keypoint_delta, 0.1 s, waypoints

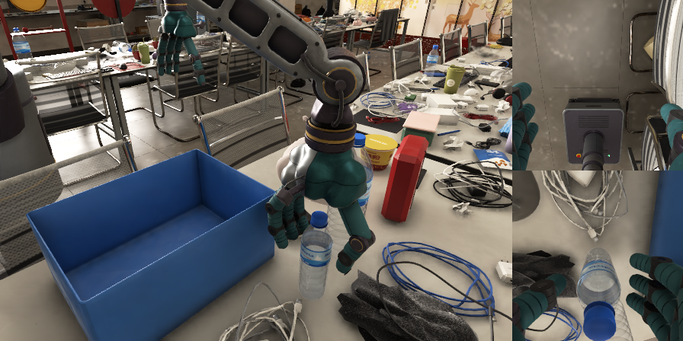R 124 486 527, 0 100 0, -69 0 72, 103, tips 0 -66 232, 37 63 234, 0 65 235, -37 62 235. L -299 344 1387, 0 100 0, 69 0 -72, 202, tips 0 120 232, 37 -117 234, 0 -117 234, -37 -117 234. Camera 632, 0 50 86, 100 1 0

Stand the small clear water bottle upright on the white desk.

R500488500498499503504499497t500500500i500501500m500497500r500500500 L500500500500500500500500500
